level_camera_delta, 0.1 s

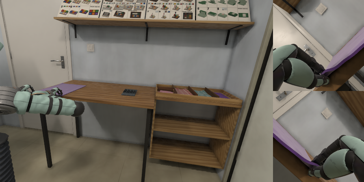R -585 348 1009, 12 67 73, 11 -74 66, 1, tips 11 31 106, 17 45 106, 4 43 106. L -819 347 1046, 11 67 73, -10 74 -67, 0, tips 13 -31 106, 18 -43 106, 3 -43 106. Base. Camera 1158, 2 27 96, 100 -6 0

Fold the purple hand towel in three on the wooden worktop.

R501498501500500500499t503519494i500487495m500494496 L500498500t501481493i499511495m501507496 B500500500
